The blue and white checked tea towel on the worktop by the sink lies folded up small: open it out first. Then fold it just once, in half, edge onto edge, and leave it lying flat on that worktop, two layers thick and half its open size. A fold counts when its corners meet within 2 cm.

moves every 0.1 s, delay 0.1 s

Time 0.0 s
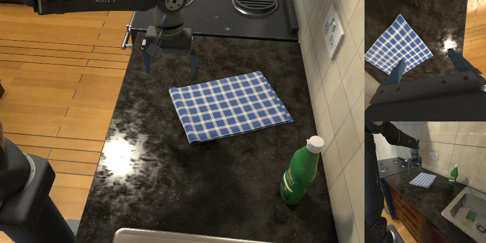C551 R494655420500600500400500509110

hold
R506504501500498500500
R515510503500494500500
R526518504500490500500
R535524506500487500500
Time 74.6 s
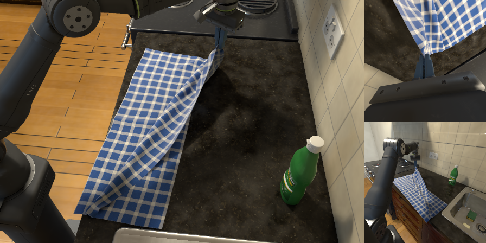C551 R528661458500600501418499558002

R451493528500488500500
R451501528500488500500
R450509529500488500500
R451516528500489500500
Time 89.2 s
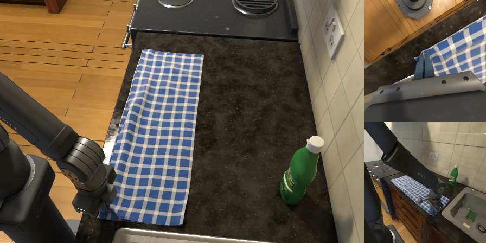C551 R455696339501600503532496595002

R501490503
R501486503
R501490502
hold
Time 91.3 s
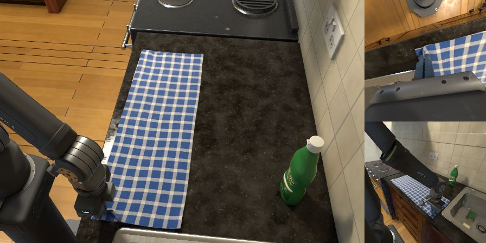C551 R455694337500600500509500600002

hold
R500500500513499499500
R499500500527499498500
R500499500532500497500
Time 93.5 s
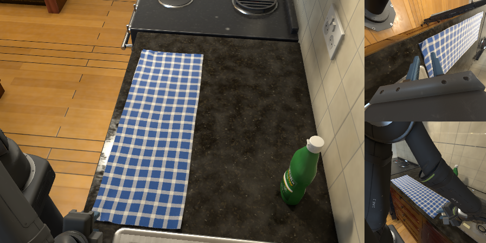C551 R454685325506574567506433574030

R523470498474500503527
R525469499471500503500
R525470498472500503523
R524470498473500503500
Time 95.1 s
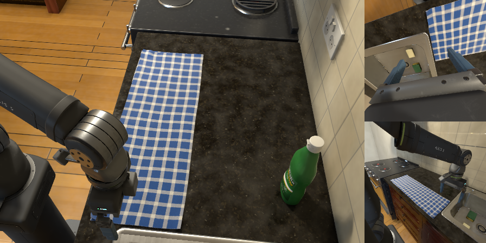C551 R472659323500600500508500600110

hold
hold
hold
hold
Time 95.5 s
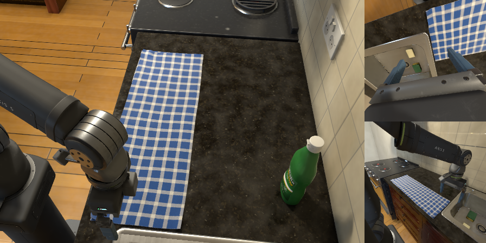C551 R472659322500600500508500600110

done
